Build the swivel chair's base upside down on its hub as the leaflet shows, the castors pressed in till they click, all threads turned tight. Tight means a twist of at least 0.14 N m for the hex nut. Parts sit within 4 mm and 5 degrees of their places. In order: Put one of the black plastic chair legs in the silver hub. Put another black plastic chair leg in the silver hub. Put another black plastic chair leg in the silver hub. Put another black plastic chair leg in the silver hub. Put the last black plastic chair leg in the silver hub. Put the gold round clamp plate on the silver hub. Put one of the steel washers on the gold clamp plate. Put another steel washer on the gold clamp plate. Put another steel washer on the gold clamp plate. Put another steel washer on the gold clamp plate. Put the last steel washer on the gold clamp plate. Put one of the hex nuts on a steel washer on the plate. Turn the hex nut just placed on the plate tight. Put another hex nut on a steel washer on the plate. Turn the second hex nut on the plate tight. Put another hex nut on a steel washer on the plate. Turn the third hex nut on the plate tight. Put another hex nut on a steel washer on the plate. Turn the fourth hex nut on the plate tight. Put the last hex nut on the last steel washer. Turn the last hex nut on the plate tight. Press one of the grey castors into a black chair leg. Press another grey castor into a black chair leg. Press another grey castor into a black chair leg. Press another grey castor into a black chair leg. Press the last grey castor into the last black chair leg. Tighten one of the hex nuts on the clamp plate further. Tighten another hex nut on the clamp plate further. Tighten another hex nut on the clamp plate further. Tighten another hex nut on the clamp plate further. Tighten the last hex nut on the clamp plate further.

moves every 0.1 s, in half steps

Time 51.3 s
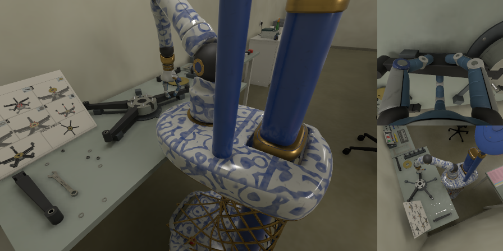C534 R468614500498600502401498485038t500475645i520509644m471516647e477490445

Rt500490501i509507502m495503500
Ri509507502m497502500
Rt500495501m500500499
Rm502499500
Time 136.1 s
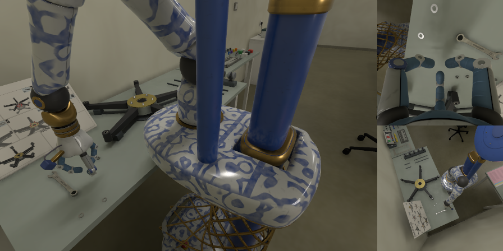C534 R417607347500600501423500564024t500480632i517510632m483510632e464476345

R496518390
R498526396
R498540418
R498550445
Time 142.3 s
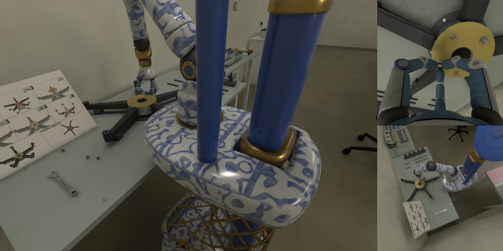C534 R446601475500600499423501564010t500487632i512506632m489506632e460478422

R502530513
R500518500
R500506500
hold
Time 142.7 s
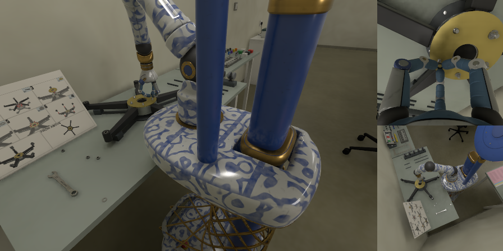C534 R446606477500600500423500564010t500487632i512506632m489506632e459481425

hold
R500500500
R500504500
R502508499
R502508499m504498498
R502508499
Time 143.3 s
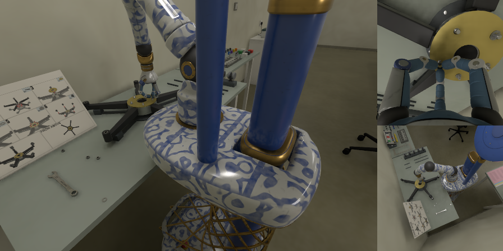C534 R446607477500600500423500564010t500487632i512506632m489506632e459482425

R500508500
R500508500
R500508500
R500510500
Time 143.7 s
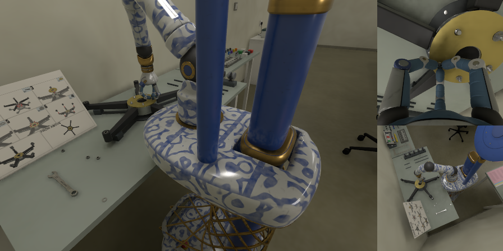C534 R446609477500600500423500564010t500487632i512506632m489506632e458483426

R500510500
R500510500
hold
hold
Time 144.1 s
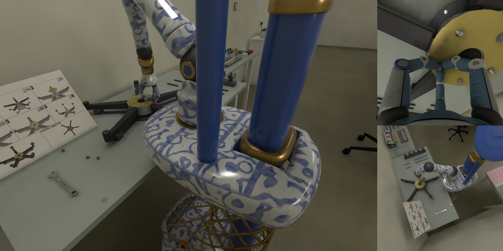C534 R446611477500600500423500564010t500487632i512506632m489506632e458484427

hold
Rt500501499i498499499m502499499
Rt500499500i499500500m501500500
Ri501501500m499501500
Rt500498500i502501500m498501500
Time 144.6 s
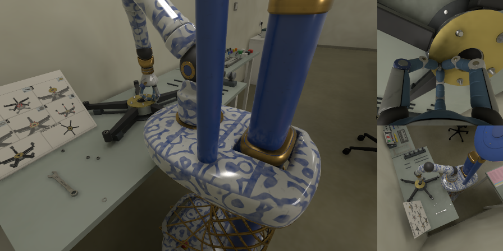C534 R446611477500600500423500564010t500486632i511506632m489507633e458484427

Rt500497500i504502500m496502500
Rt500495500i505503500m494503500
hold
Rt500497500i503502500
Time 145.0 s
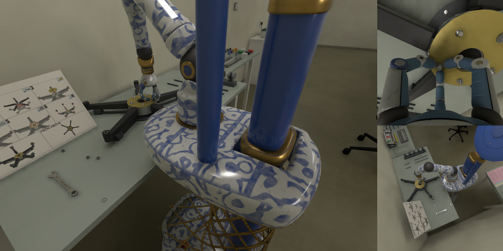C534 R446611477500600500423500564021t500481632i516509632m484509632e458484427

hold
hold
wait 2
R500480500
R501462494
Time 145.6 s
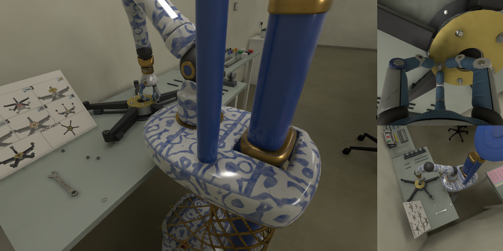C534 R446609477500600500423500564024t500480632i517510632m483510633e458483427

R497454468e506466457
R492458437
R489470412
R489484398
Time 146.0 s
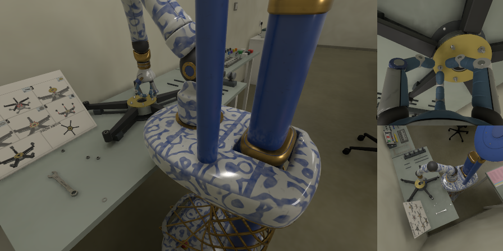C534 R445601465500600500423500564024t500480632i517510632m483510633e460475416

R487496392
R486502390
R486504390
R486506390
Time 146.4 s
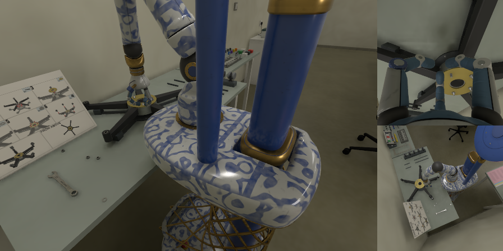C534 R442601443500600501423500564024t500480632i517510632m483510633e462469403

R489508390
R487508392
R487506392
R487506392
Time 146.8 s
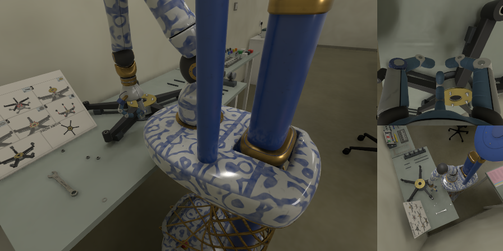C534 R439602419500600501423500564024t500480632i517510632m483510633e463466391

R487506392
R486506390e501498436
R486506390e501500433
R486506390e503502434
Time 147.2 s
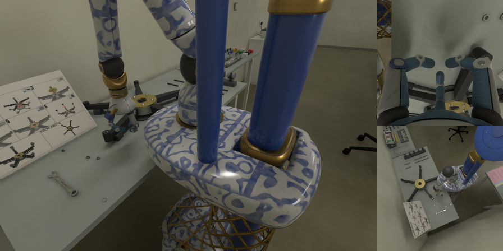C534 R436604396500600501423500564024t500480632i517510632m483510633e463466378

R487506392e507504437
R487506392e510508434
R487506392
R485506393
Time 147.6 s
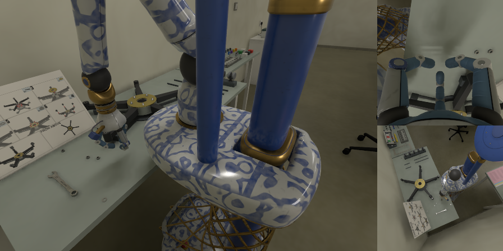C534 R434605373500600501423500564024t500480632i517510632m483510633e465468363

R485508393
R484512391
R487518392
R487526399
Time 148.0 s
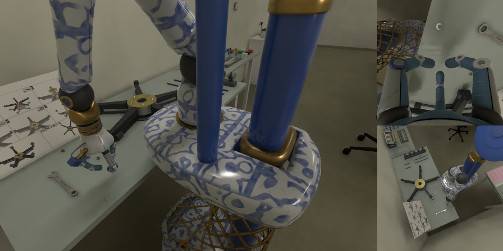C534 R431608350501600501423500564024t500480632i517510632m483510633e467472348

R491538421
R492548447
R494546475
R498536494
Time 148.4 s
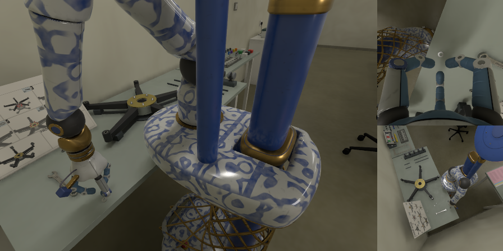C534 R430616338501600501423500564024t500480632i517510632m483510633e464480339

R501520502
hold
hold
hold
